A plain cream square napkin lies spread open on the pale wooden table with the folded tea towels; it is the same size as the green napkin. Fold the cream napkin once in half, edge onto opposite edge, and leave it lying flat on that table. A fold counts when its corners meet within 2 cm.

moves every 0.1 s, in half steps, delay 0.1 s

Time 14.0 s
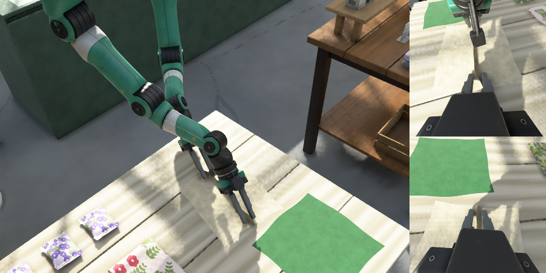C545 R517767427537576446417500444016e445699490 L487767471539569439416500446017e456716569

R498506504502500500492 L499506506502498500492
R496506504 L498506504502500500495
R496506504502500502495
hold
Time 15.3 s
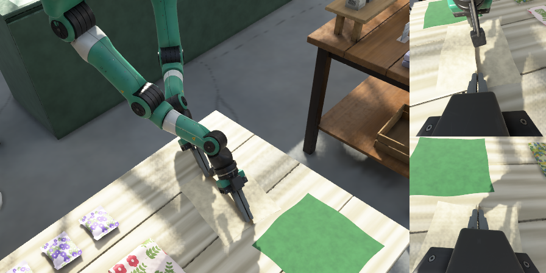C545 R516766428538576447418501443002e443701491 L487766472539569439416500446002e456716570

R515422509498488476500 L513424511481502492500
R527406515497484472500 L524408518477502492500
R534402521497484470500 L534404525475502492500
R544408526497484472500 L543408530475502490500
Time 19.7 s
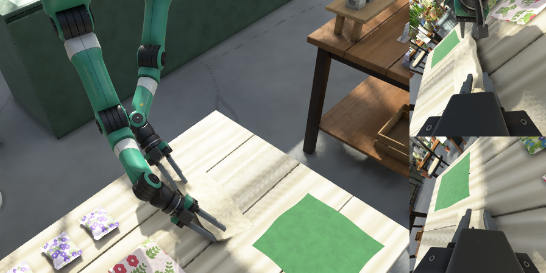C545 R495762413576561477436563456030e419707478 L466762458556552436418547466030e442703551

L498498498500502500500
R496498500498502500500 L496496498498504500500
R490490499498504496500 L490492497494508499500
R482482498499508494500 L484484499490512499500
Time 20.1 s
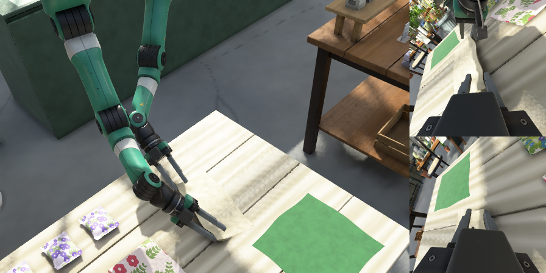C545 R495762414576561477436562455030e419708478 L465762458555552435418547467030e442704552

R472470499497510488500 L476472502486518499500
R462458502495516486500 L469458505482524498500
R447448503496520484500 L481448514478526498500
R434442502494524481500 L504440524476522498500
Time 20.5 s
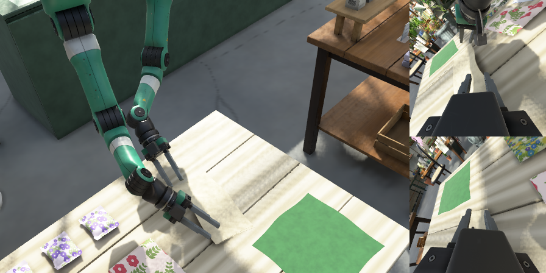C545 R489756414578555469437566460030e413714486 L461756459547545424414544474030e444712563

R428442497494526481500 L531438529476516498500
R428446495496528484500 L553444533478508498500
R440460492497524488500 L560458528482502498500
R457476490499516494500 L554476519490496499500
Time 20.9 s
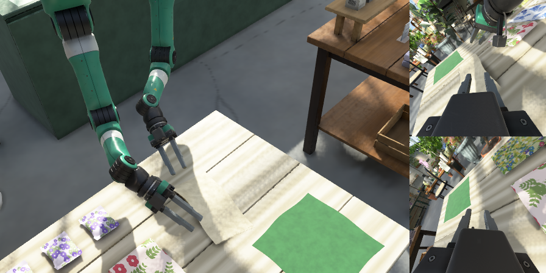C545 R478747413577547457438571466030e407718494 L466748463541536416413542475030e448717573

R475490490498508498500 L539488510
hold
hold
hold
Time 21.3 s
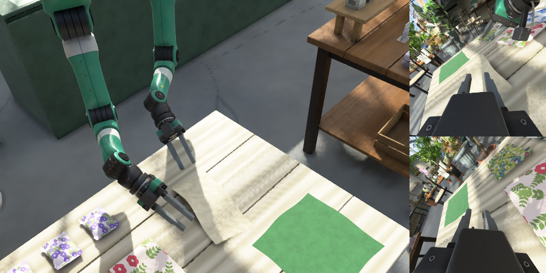C545 R474745412575546453437572469030e405719497 L472745465543533416413542472030e450719577

hold
hold
hold
hold
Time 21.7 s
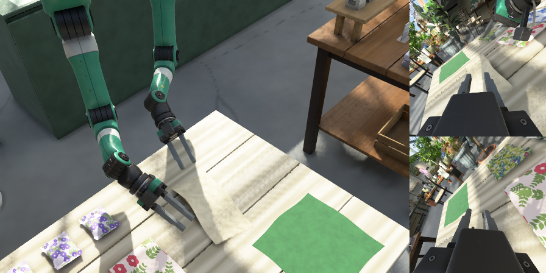C545 R474745412575546453437571469030e405719497 L472745465543533416413542472030e450719577

hold
hold
hold
hold
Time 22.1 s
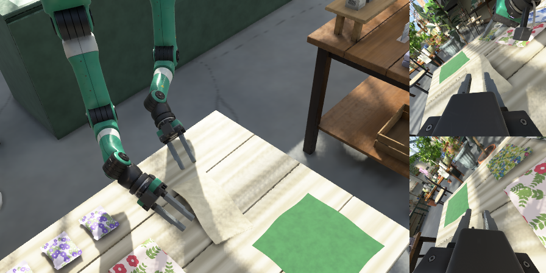C545 R474745412575546453437571469030e405719497 L472745465543533416414542472030e450719577

done
